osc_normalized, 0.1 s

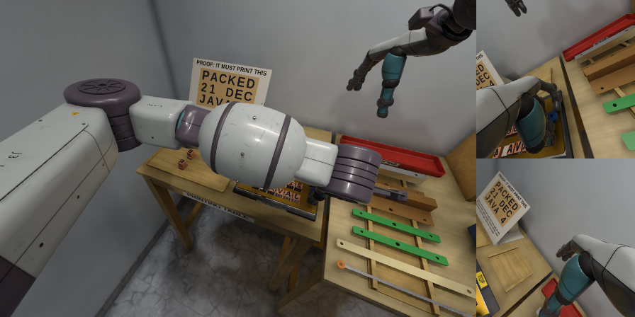R 685 -369 254, 0 0 -100, 100 0 0, 119, tips 21 -14 152, 30 130 154, 6 130 154. L 538 -242 30, 1 0 -100, -97 24 0, 4, tips 10 -39 134, 40 -72 135, 9 -55 90. Base. Head -3 46. Camera 243 -4 490, 70 -3 -72, -5 -100 0

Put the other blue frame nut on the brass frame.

[0.000, 0.000, 0.000, 0.000, 0.000, 0.000, -1.00, 0.000, 0.000, 0.000, 0.000, 0.000, 0.000, 0.000, 0.000, 0.000, 0.000, 0.000, 0.000, 0.000, 0.000, 0.000, 0.86, 0.023, 0.009, -0.001, -0.020, -0.014, 0.001, 0.000, 0.000, 0.000, 0.000, 0.000, 0.000, 0.000, 0.000]
